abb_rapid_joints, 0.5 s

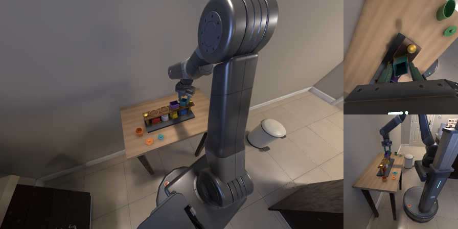R joints -75 36 88 0 56 51, 247 449 976, 0 0 -100, 40 -92 0, 47. Torso joints 485. Base. Head 54 52. Camera -126 64 1519, 35 49 -79, 81 -58 0
MoveAbsJ [-74.9,35.7,88.4,0.3,55.7,51.1], vmax, fine, tool0;
g_MoveTo 46.6;
Set_torso [485.3];
Set_base [0.0,0.0,0.0];
Set_head [54.5,52.4];

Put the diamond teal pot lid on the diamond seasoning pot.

MoveAbsJ [-85.2,27.3,95.2,0.2,57.3,58.3], vmax, fine, tool0;
g_MoveTo 29.6;
